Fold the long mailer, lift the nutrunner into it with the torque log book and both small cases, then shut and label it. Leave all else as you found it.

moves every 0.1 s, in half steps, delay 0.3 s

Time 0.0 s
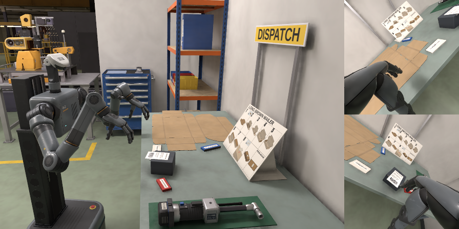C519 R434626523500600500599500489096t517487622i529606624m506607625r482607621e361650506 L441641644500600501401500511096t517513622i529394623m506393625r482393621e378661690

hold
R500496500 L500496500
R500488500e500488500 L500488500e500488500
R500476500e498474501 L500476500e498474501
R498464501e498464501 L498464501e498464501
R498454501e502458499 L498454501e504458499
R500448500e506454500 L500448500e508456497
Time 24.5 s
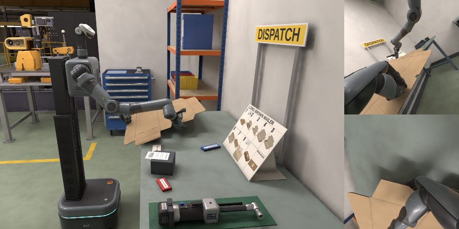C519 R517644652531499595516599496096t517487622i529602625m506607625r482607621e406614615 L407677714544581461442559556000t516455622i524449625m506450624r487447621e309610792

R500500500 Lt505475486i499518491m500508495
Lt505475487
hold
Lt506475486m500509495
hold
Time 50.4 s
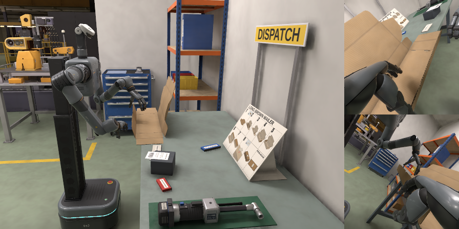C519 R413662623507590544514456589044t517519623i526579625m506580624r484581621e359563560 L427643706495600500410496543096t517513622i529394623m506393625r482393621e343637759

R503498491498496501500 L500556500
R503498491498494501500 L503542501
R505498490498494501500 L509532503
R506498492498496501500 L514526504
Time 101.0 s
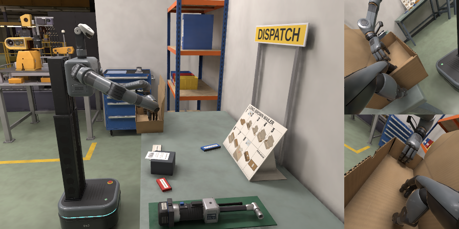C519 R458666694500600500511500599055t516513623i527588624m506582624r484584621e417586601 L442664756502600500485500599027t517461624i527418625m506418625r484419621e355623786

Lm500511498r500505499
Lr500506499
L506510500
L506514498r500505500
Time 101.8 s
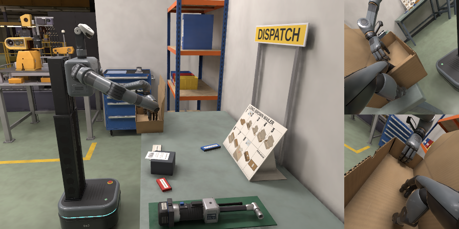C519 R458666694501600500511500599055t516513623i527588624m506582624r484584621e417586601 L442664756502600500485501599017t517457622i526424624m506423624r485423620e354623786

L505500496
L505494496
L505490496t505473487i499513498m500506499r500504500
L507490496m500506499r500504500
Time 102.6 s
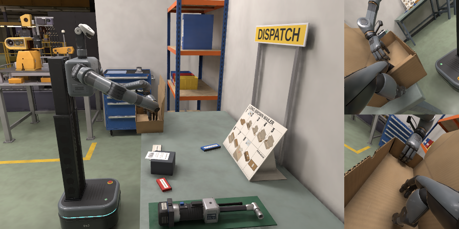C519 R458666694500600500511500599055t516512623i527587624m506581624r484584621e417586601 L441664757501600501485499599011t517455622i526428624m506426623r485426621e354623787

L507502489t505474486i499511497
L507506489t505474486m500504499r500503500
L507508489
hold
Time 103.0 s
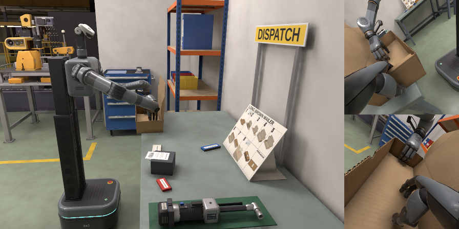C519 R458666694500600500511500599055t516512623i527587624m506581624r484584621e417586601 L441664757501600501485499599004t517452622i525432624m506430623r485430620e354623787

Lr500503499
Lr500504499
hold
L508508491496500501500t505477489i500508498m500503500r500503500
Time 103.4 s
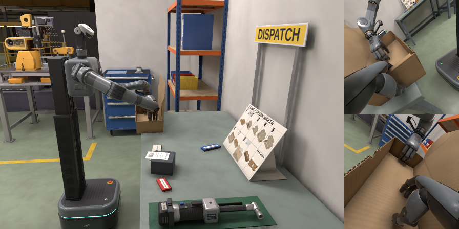C519 R458666694500600500511500599055t516512623i527587624m506581624r484584621e417586601 L441664757501600501485500599004t517452622i525432623m506431623r485430620e354623787

L508510491492500501500t505481492i500506499m500501500r500502500
L508512491487500498500t504483493i500505499
L506516494485500499500t504485494i500504499m500501500
L506520492487500500500t503486494i500503499m499500500
L508524491492500501500t503487495r500502499
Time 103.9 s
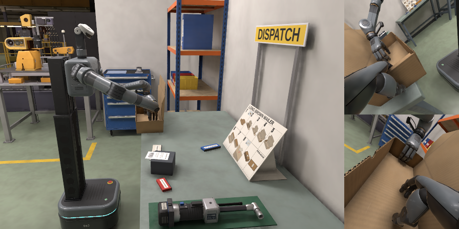C519 R458666694501600500511500599055t516513623i527587624m506581624r484584621e417586601 L441664757502600497485503599004t517452622i525432624m506430623r485430621e354623786

L508528491494500502500t502487494r500502500
L507532489r500501500
L505536490i500503500
Lt501487495r500502500
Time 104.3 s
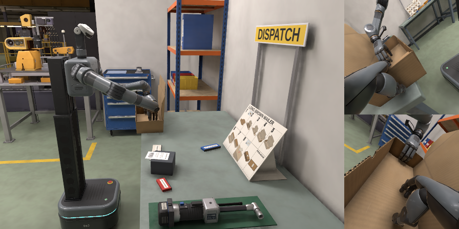C519 R458666694501600500511500599055t516513623i527588624m506581624r484584621e417586601 L442665757504599489485511598005t517452623i526431623m506430624r485430620e353624786

hold
L506532492
hold
hold
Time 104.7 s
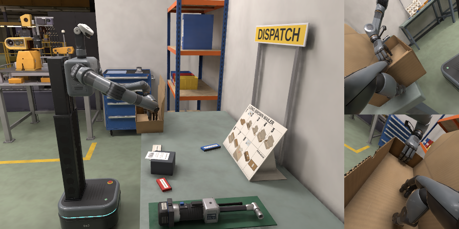C519 R458666694501600500512500599055t516513623i527588624m506582624r484584621e417586601 L442666757504599489485512598006t517453623i525432624m506430624r485431621e353624785

R500540487 L506530492
R500526487 L506526492502500506500
R503510484497502503500 L505522490506500504500
R508502479499508503500 L505518490508500504500
R515496470498514501500 L504512488508500504500
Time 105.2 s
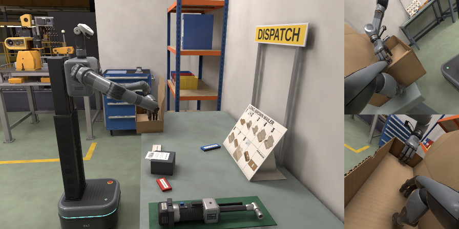C519 R458666694501600500512500599055t516513623i527588624m506582624r484584621e417586601 L442666757504599489485512598006t517454623i525432624m506430624r485431621e353624785

R521494461498518501500t500498500i500499500 L505510490508500506500
R526496458500522500500 L503506491508500504500t502488495
R527500455500522500500 L505502490508500504500t502489495
R528500457500516500500 L509502484507498502500
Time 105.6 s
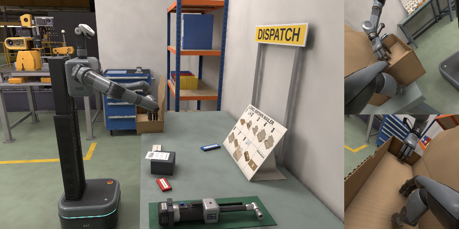C519 R459666690500600499518501598056t517511624i527584625m506584625r484584621e416584598 L442666756503600494486506599005t517452622i526431624m506430624r485430621e354624786

R532502458500510500500 L522500476504500501500t502488496i500506499m500503500
R535502459500506500500 L530500469503500501500
R535502461500504500500 L536502463m500503499
R535500461 L537502460t502487495i499507499m500503499
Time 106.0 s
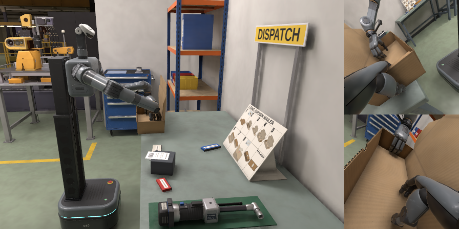C519 R465665680500600499532501595057t517510624i527584625m506583625r484584621e414581592 L444666754501600499485501599005t517451622i526430624m506429624r485430621e356623786

R535500461 L537500460502502499500t502486495
R538502462500502500500 L537500460
R537502460 L539502460
R535502461 L539502460
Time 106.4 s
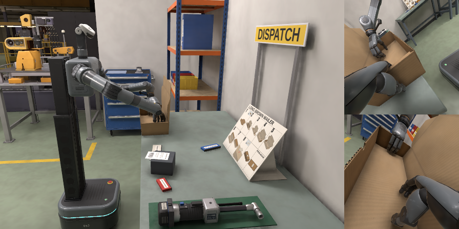C519 R473665671500600499535501594057t517510624i527584625m506583625r484584621e412582590 L451665747500600500485500599005t517451623i526430624m506430624r485430621e364623782

R534502461500502500500 L537502460
R532502464 L536502463499502498500
R522502478 L522502476
L508502491500500500500
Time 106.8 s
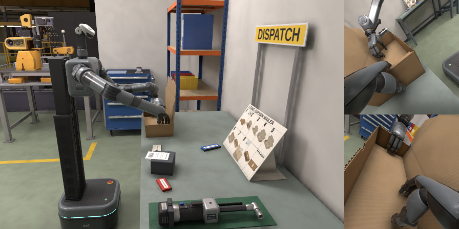C519 R481665663500600499536501593057t517510624i527584625m506583625r484584621e411585590 L459665738500600501486499599005t517451623i526430625m506430624r485430621e373622777

R500500500
hold
hold
hold
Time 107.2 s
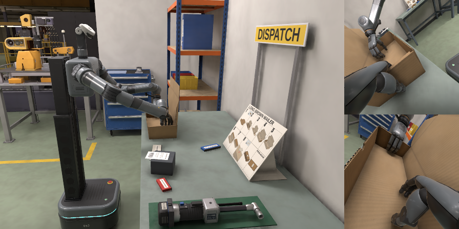C519 R486665658499600500537501593057t517510624i527584625m506583625r484583621e411586591 L464665733500600501487500599005t517451623i526430625m506430624r485430621e378621774

R497500499
R496496499
hold
hold
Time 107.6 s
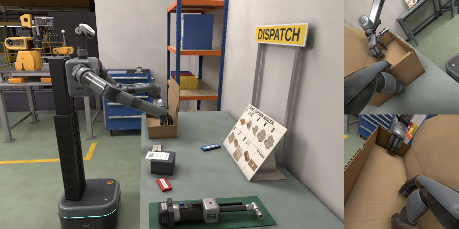C519 R486665658500600499537501593057t517510624i527584625m506583625r484583621e411586591 L464665733500600500487500599005t517451623i526430625m506430624r485430621e378621774

hold
R478468499 L501500502t501493498i500504499m500502500r500501500
R459434497 L501498502t499500500i500501500m500501500r500501500
R462414494 L499494503t500501500i500499500m500499500r500499500
R470410491 L498490501t500501500i500498500m500498500r500498500
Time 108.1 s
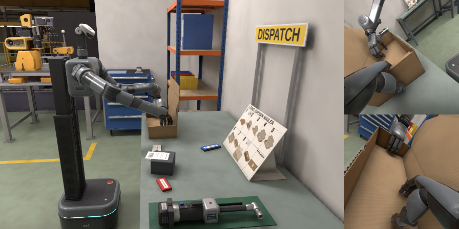C519 R485664658500600499537501593057t517510624i527584625m506583625r484583621e411585591 L464665733500600500487500599005t517451623i526430625m506430624r485430621e378621774

R470420478506502498500 L500476500t500502500i500498500m500497500r500497500
R460438463511504496500 L502460499t500503500i500497500m500497500r500497500
R451460441517506494500 L501434496t500514500i501492500m500492500r499492500
R443474422523508492500 L498416494t500524500i501487500m500487500r499488500e512490504
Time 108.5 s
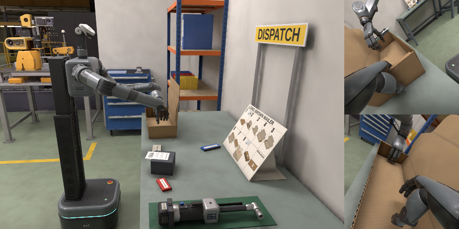C519 R477647656500600499537501593057t517510624i527584625m506583625r484583621e406573581 L464664733500600501487500599008t516453624i526429625m506428624r485429621e378621774

R439484413525514492500 L496414495500496500500t500529500i502484500m500483500r499486500
R442490414526518489500 L492424496500490500500t500525500i501486500m500485500r499486500
R458494432520520489500e413456472 L489446499500486500500i501493500m500492500r499492500
R473496452513522494500e441458486 L487470500498484501500i500499500m500498500r500498499
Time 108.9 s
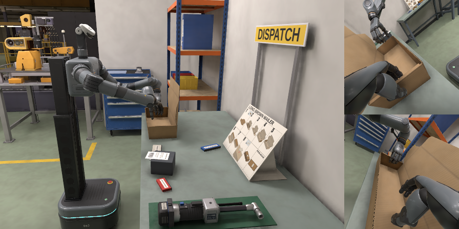C519 R467637645506599511541487590057t517510624i527584625m506583625r484583621e389567568 L464651733501600501487500599029t517465624i527420625m506420625r485421621e380619776

R483494461511522496500 L488484502498482501500i500503500m500502500r500502499
R484498465509524497500 L486486503500480500500i500504500m500504500r500504500
R494498477503532497500 L478488499500472500500i500505500m500505500r500504500
R505496490498542501500 L472494497500464500500i500505500m500505500r500504500
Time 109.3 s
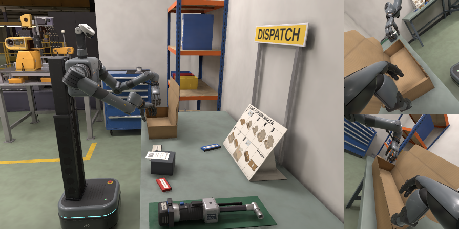C519 R458634630516596524552471580057t517510624i527584625m506583625r484583621e370558562 L462638732501600500478500597066t516489624i528408625m506406625r483408621e379618777

R515496501494544506500 L468496498500460500500i500505500m500504500r500504500
R526496515487540511500e510522499 L468496498500460500500m500504500
R530498522482534516500e530530501 L470498497501460502500m500504500r500502500
R513504515480516528500e542514507 L470498497501460502500
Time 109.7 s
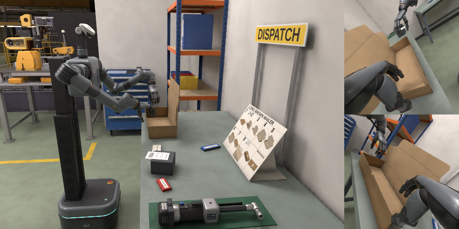C519 R457634625523595523569467564057t517510624i527584625m506583625r484583621e362554561 L457636732501600500457500590061t516490624i527413625m506411625r484413621e372622778

R497506503478500535500e543504509 L468496498500458500500
R487506498484494527500 L476496497500470500500
L489498497500488500500
hold
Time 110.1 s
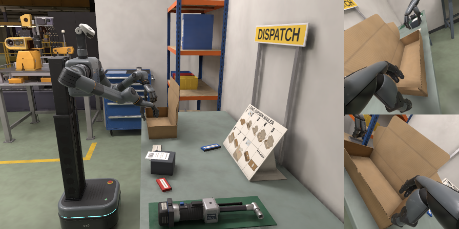C519 R461634627513599507586485549057t517510624i527584625m506583625r484583621e367558561 L450635732500600501431500572057t516490624i527416625m506416625r484416621e361627777

R503498501500500500500
hold
L501500502
hold
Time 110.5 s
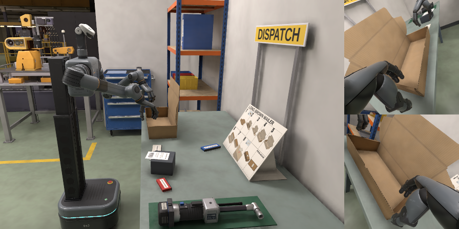C519 R459635627501600500585499552057t517510624i527584625m506583625r484583621e370558562 L447634731501600500421500562057t516490624i527416625m506416625r484416621e357629776

L498498501
L496498501
R498498501 L494498502
hold
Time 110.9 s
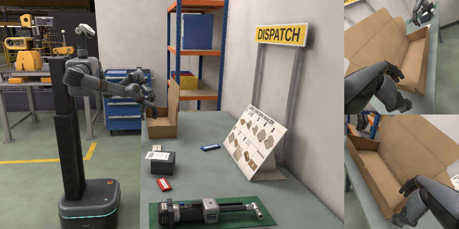C519 R459634627501600500585499552057t517510624i527584625m506583625r484583621e371559562 L447634731500600501422500562057t516490624i527416625m506416625r484416621e357629776

hold
hold
R519512456500514500500t500497500i500503500m500503500r500503500
R536522412500530500500t500491500i501508500m500509500r499509500
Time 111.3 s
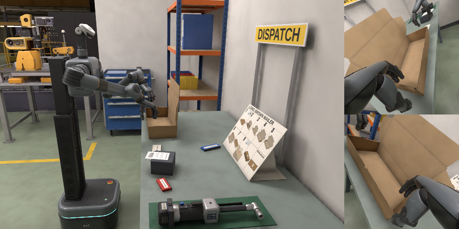C519 R459634627501600500585499552057t517510624i527584625m506583625r484583621e370558562 L446634732500600501422500562057t516490624i527416625m506416625r484416621e357629776

R540524398500536500500i501508500
R540522398500536500500
R540520398500534500500
R539520401499534498500
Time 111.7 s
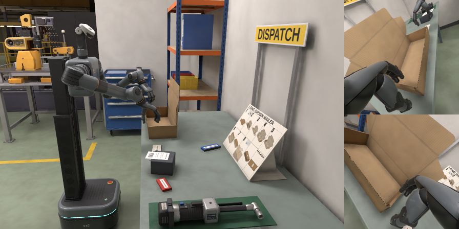C519 R464637615500600500592499539068t517505624i527589625m506589625r484589621e369558562 L446634732500600501422500562057t516490624i527416625m506416625r484416621e357629776

R539522403499534498500
R537522408499532498500
R523514442499520498500
hold
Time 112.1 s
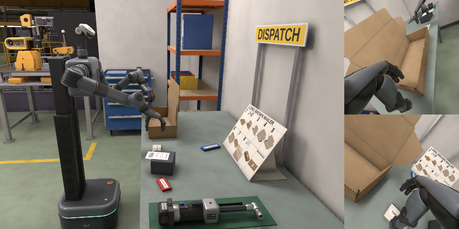C519 R473642592501600501599499513075t517501624i528592625m506592625r483592621e369560561 L446634732500600501422500562057t516490624i527416625m506416625r484416621e357629776

R500498500
hold
hold
Rt500499500i500502500m500501500r500499500
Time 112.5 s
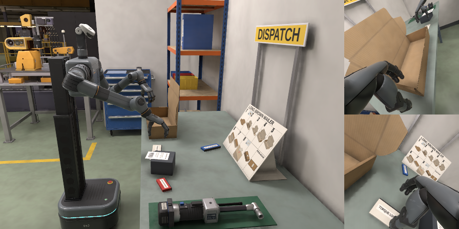C519 R477645582501600501600499501075t517501624i528592625m506592625r483592621e370564561 L446634731500600501422500562057t516490624i527416625m506416625r484416621e357629776

Rt500494500i501506500m500505500r501484497
Rt500490499i501510500m500510500r503462483
Rt500489498i501509500m500512500r503453460
Rt500492498i501505499m500510500r502468454
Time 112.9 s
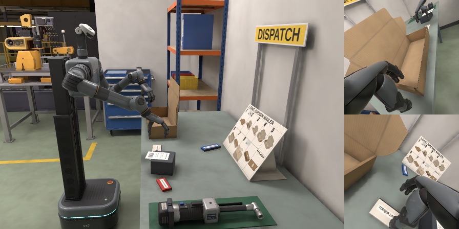C519 R477644582502600500600498502076t517500624i528593625m506593625r483591621e370564561 L446634732500600501422500562057t516490624i527416625m506416625r484416621e357629776

Ri500503499r501486468
hold
Rr500499494
Rr500500495
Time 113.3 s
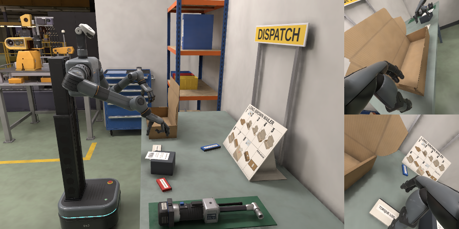C519 R477644582502600500600498502096t517489622i529602625m506606625r487542577e370564561 L446634732500600501422500562057t516490624i527416625m506416625r484416621e357629776

hold
R500514500500502500500t500512502i500495501m500495500
R499542498i499489501m500489500
R499564496i499489500m500489499
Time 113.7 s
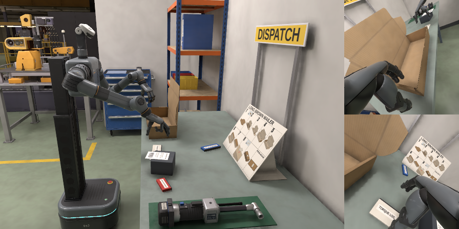C519 R477644582502600500600498502096t516487622i529605624m506607625r487540567e370564561 L446634732500600501422500562057t516490624i527416625m506416625r484416621e357629776

R501568496500502500500t500502501i500496500m500501500
R499560496t500507500i500503499m500500501r500500499
R497550499t500501500i500500499m500497500r500501500
R497542499t500502499i500498499m500496499r500500501
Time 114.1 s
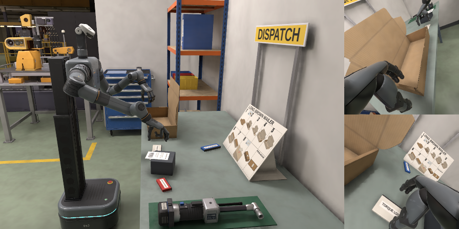C519 R477654582501600500600499500079t517499624i528593625m506596624r487540567e371570562 L446634732500600501422500562057t516490624i527416625m506416625r484416621e357629776

R498534501m500496500r500500501
R500524500t500503500i500498500m500499500
Rt500499500i500499500m500497500
Rt500499500
